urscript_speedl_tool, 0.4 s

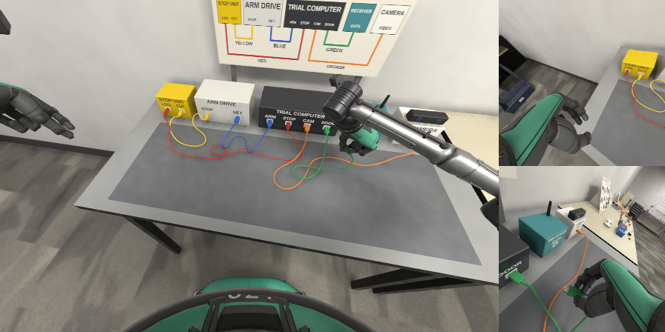R 297 432 387, 0 99 15, 100 1 -2, 9, tips 14 34 124, 24 59 126, 6 57 125, -10 43 56, -22 42 51. L -400 288 309, 32 95 3, 69 -21 -69, 20, tips 15 -29 124, 24 -64 126, 6 -64 125, -10 -40 66, -21 -39 60. Base. Head 0 49. Camera 526, 0 81 59, 100 0 0

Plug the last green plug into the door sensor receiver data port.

speedl(in_tool([0.008, 0.189, 0.060, -0.04, 0.01, 0.41]), a=5) # right
rq_move(255) # right
set_thumb([-0.001, -0.001, 0.002]) # right
set_index([0.000, 0.000, 0.000]) # right
set_middle([0.001, 0.000, 0.000]) # right
set_ring([0.000, 0.000, 0.000]) # right
set_little([0.000, 0.000, 0.000]) # right
speedl(in_tool([0.000, 0.000, 0.000, 0.00, 0.00, 0.00]), a=5) # left
rq_move(201) # left
set_thumb([0.000, 0.000, 0.000]) # left
set_index([0.000, 0.000, 0.000]) # left
set_middle([0.000, 0.000, 0.000]) # left
set_ring([0.000, 0.000, 0.000]) # left
set_little([0.000, 0.000, 0.000]) # left
set_base([0.000, 0.000, 0.000])
set_head([0.00, 0.00])
